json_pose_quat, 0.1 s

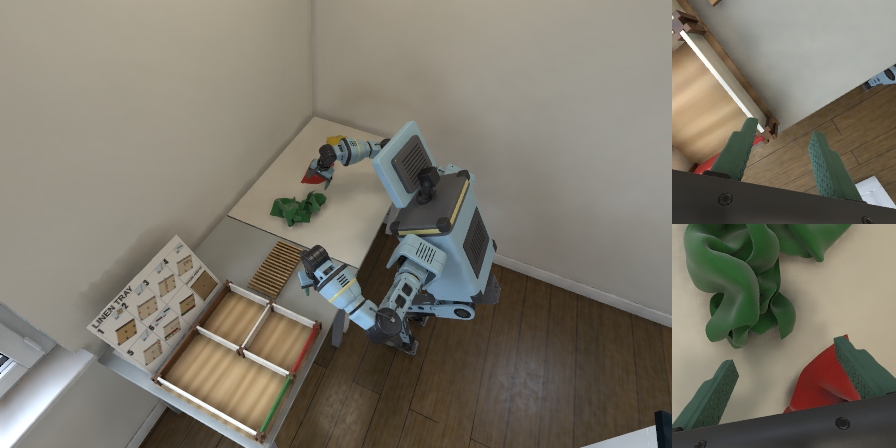R 692 -75 905, 26 0 -97, 97 0 26, 93. L 378 517 990, 0 0 -100, -71 -71 0, 50. Base. Camera 46 1110 2191, 26 -59 -77, -89 -45 4
{"right": {"position": [0.692, -0.075, 0.905], "rotation": [0.093, 0.701, 0.701, 0.094], "gripper": 0.093}, "left": {"position": [0.378, 0.517, 0.990], "rotation": [0.001, -0.923, 0.384, 0.000], "gripper": 0.050}, "base": [0.000, 0.000, 0.000]}

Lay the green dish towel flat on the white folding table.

{"right": {"position": [0.699, -0.075, 0.885], "gripper": 0.053}, "left": {"position": [0.378, 0.517, 0.989], "rotation": [0.001, -0.923, 0.384, 0.001]}}
